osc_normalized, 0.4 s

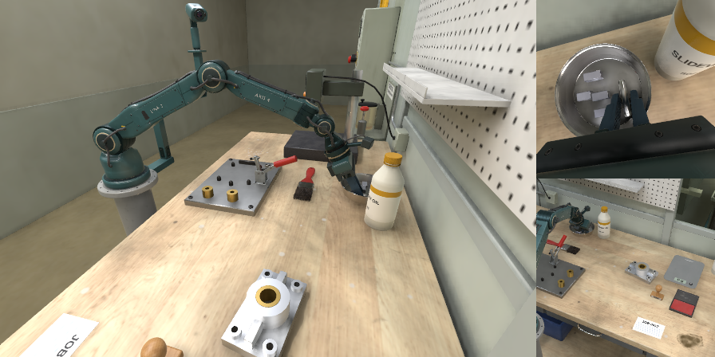R 718 116 35, 52 0 -86, 0 -100 0, 17. Camera 653 -563 413, -26 85 -47, 96 29 -2

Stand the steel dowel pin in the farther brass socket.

[0.001, 0.002, -0.017, 0.005, 0.004, 0.001, 0.69]
